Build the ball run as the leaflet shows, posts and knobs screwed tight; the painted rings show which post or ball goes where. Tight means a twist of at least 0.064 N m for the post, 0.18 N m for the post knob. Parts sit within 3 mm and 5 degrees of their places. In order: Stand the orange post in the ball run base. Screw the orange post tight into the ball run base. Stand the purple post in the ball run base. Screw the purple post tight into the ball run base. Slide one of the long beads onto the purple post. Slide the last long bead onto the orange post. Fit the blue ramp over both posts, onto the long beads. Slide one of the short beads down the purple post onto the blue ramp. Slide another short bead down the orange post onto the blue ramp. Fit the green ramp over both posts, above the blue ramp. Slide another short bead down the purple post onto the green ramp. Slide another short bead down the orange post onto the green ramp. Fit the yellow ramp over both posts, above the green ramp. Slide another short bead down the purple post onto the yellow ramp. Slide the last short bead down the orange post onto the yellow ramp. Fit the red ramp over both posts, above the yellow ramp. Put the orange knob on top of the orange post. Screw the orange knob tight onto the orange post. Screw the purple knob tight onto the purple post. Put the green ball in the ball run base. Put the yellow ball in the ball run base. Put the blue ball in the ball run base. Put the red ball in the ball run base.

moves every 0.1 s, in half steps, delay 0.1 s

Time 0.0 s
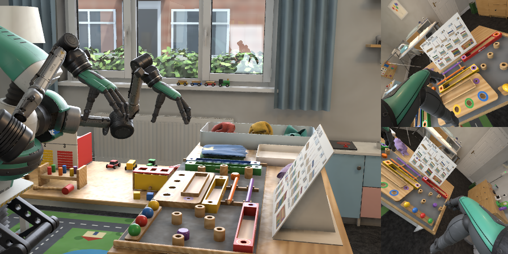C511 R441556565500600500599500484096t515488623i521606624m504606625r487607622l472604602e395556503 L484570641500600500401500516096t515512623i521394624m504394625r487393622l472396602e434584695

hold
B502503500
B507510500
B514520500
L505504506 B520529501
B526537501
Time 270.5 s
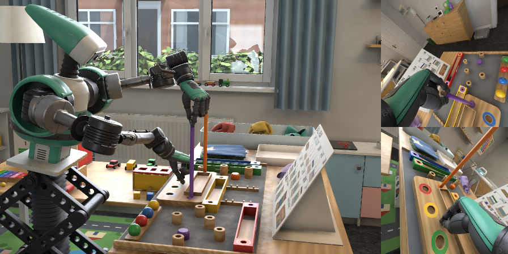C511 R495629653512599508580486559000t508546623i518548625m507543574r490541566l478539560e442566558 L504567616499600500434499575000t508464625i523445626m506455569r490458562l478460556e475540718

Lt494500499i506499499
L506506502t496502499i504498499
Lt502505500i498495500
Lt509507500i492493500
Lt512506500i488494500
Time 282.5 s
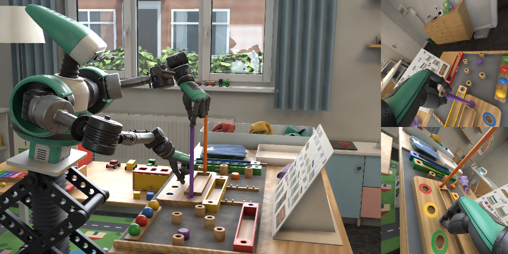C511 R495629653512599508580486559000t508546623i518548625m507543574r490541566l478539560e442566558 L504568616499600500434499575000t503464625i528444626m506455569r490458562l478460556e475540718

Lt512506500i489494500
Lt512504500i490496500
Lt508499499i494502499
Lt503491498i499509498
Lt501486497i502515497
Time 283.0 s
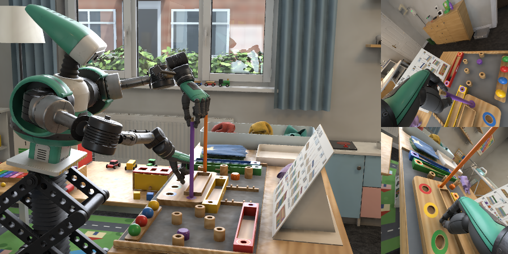C511 R495629653512599508580486559000t508546623i518548625m507543574r490541566l478539560e442566558 L504568616499600500434499575006t517469624i516440625m506455569r490458562l478460556e475540718

Lt497486496i502514496
hold
Lt497486496i502513495
Li503514495
Lt499485496i504514495
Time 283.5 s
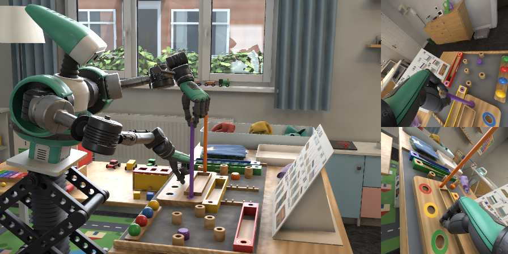C511 R495629653512599508580486559000t508546623i518548625m507543574r490541566l478539560e442566558 L504568616499600500434499575002t514467625i516443626m506455569r490458562l478460556e475540718

Lt500484496
Lt500483496i502514495
Li501514495
Li500514495
Lt497497500i503503500
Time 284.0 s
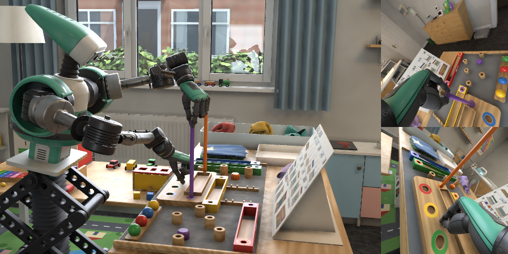C511 R495629653512599508580486559000t508546623i518548625m507543574r490541566l478539560e442566558 L504568616499600500434499575000t509464625i523445626m506455569r490458562l478460556e475540718

Lt495499500i503500500
Lt495500500i505499500
Lt498502500i502497500
Lt504506500i497494500
Lt510507500i491493500
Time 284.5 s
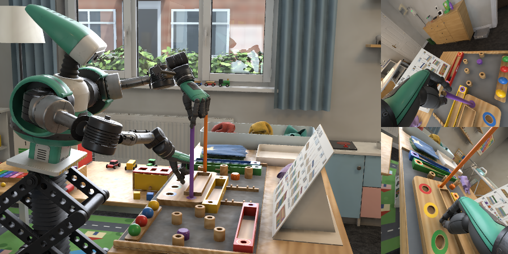C511 R495629653512599508580486559000t508546623i518548625m507543574r490541566l478539560e442566558 L504568616499600500434499575000t504464625i528444626m506455569r490458562l478460556e475540718

Lt512506500i488495500
Lt509501499i492499499
Lt505494498i497507498
Lt502487497i501513497
Lt500485497i502515497
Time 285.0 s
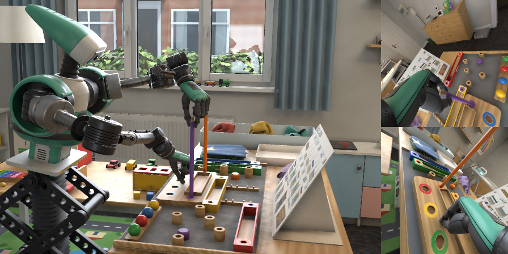C511 R495629653512599508580486559000t508546623i518548625m507543574r490541566l478539560e442566558 L504568616499600500434499575003t517467624i516442625m506455569r490458562l478460556e475540718

Lt497486497i502514496
hold
Lt498486496i503514495
Lt499485496
Lt499484496i504514495
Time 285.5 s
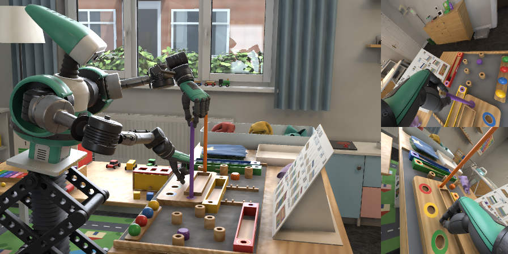C511 R495629653512599508580486559000t508546623i518548625m507543574r490541566l478539560e442566558 L504568616499600500434499575002t514466625i517443626m506455569r490458562l478460556e475540718

Lt500484496
Lt501484496i502515495
Lt502484496
Li499514495
Lt496498500i503501500
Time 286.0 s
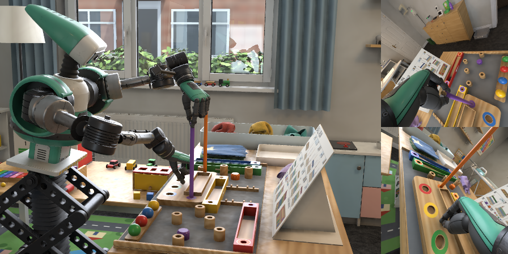C511 R495629653512599508580486559000t508546623i518548625m507543574r490541566l478539560e442566558 L504568616499600500434499575000t508464625i524446626m506455569r490458562l478460556e475540718

Lt494500500i505499500
Lt496501500i504497500
Lt501504500i499495500
L503504502t508507500i493493500
Lt512507500i488494500
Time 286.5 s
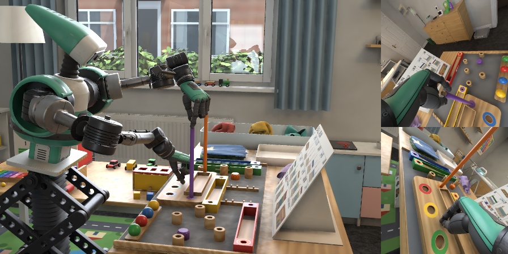C511 R495629653512599508580486559000t508546623i518548625m507543574r490541566l478539560e442566558 L504568616499600500434499575003t507467625i525441626m506455569r490458562l478460556e475540718

Lt511503500i490498500
Lt506497499i495504499
Lt502489497i500511497
Lt501485496i502515496
Lt497486496i502514496
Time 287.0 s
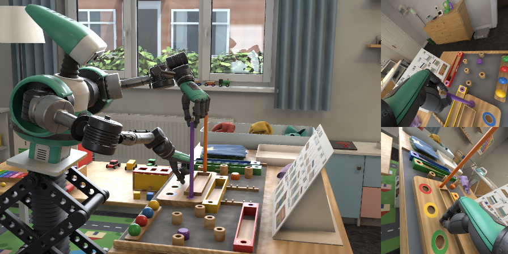C511 R495629653512599508580486559000t508546623i518548625m507543574r490541566l478539560e442566558 L504568616499600500434499575003t517467624i516442625m506455569r490458562l478460556e475540718

hold
Li503514495
Lt499486496
Lt499485496i503514495
Lt500484496i503514495
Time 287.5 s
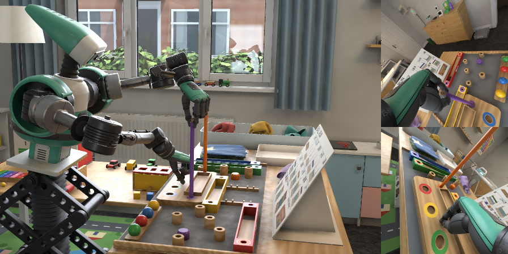C511 R495629653512599508580486559000t508546623i518548625m507543574r490541566l478539560e442566558 L504568616499600500434499575002t513466624i517443626m506455569r490458562l478460556e475540718

hold
Lt501484497i502515496
Lt502484497
Lt496497500i503503500
Lt494499499i504500499
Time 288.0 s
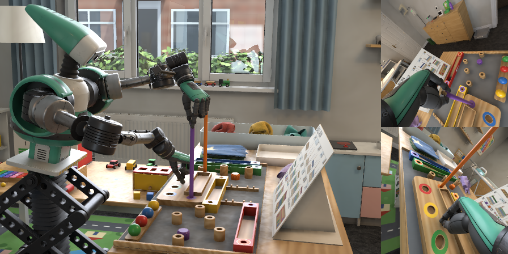C511 R495629653512599508580486559000t508546623i518548625m507543574r490541566l478539560e442566558 L504568616500600500434499575000t509464625i524446627m506455569r490458562l478460556e475540718

Lt494500499i504499499
Lt498503499i501497499
L504504501t504506500i495494500
Lt511507500i490493500
Lt513505500i489495500
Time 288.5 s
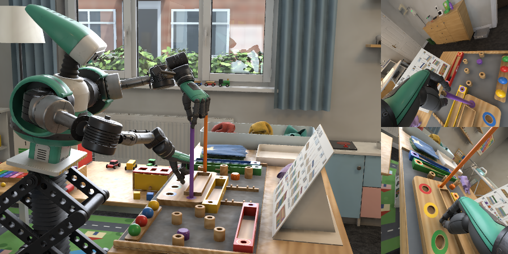C511 R495629653512599508580486559000t508546623i518548625m507543574r490541566l478539560e442566558 L504568616499600500434499575005t509468624i522440626m506455569r490458562l478460556e475540718

Lt509500500i493500500
Lt504493499i498508499
Lt501486497i502515497
Lt500485496i502515496
Lt497486497
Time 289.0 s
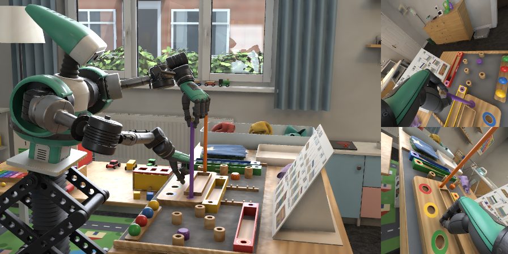C511 R495629653512599508580486559000t508546623i518548625m507543574r490541566l478539560e442566558 L504568616499600500434499575003t517467624i516443626m506455569r490458562l478460556e475540718

Lt497486496i502513495
Lt498485496
Li504514495
Lt498484496
Lt498483496i503514495
Li501515495
hold
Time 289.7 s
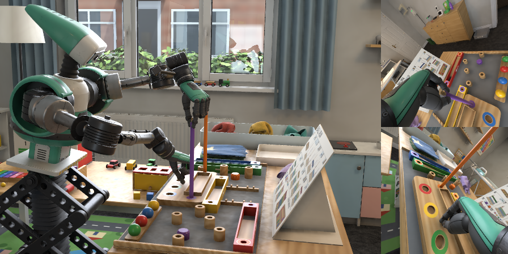C511 R495629653512599508580486559000t508546623i518548625m507543574r490541566l478539560e442566558 L503568616499600500434499575000t513465625i522445626m506455570r490458562l478460556e475540718

hold
Lt492497499i504500500
Lt490499499i506498500
Lt493501499i505495500
Lt501504499i498494500
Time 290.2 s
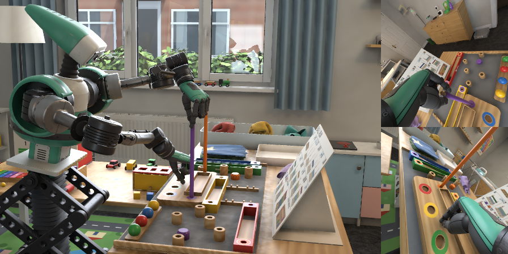C511 R495629653512599508580486559000t508546623i518548625m507543574r490541566l478539560e442566558 L504568616499600500434499575000t503464624i528445625m506455570r490458562l478460556e475540718

L503504502t509506500i492493500
Lt512506500i488494500
Lt510502500i491498500
Lt505495499i496505499
Lt502488498i501512498
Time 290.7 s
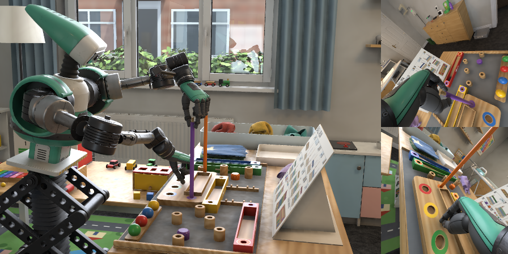C511 R495629653512599508580486559000t508546623i518548625m507543574r490541566l478539560e442566558 L504568616499600500434499575006t516469624i516440625m506455570r490458562l478460556e475540718

Lt501485497i502516497
Lt498487496
Lt498487496i503514495
Lt498486496
Lt498485496
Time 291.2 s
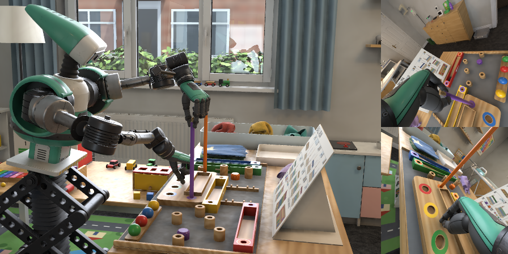C511 R495629653512599508580486559000t508546623i518548625m507543574r490541566l478539560e442566558 L504568616500600500434499575002t515467625i517443626m506455570r490458562l478460556e475540718

Lt498484496i503514495
hold
Lt499484496i502515495
Lt500484496
Li500514495
Lt493497499i503502500
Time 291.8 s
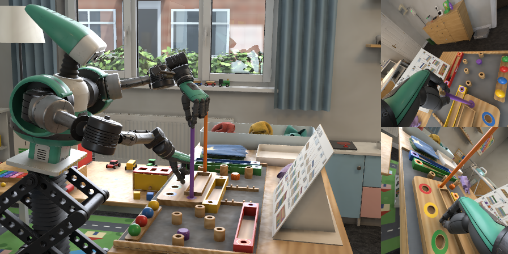C511 R495629653512599508580485559000t508546622i518548625m507543574r490541566l478539560e442566558 L503568616499600500434499575000t512465625i523445626m506455570r490458562l478460556e475540718

Lt491499499i505499500
Lt492501499i504495500
Lt499503500i501494500
Lt506506500i494493500
Lt511506500i489494500
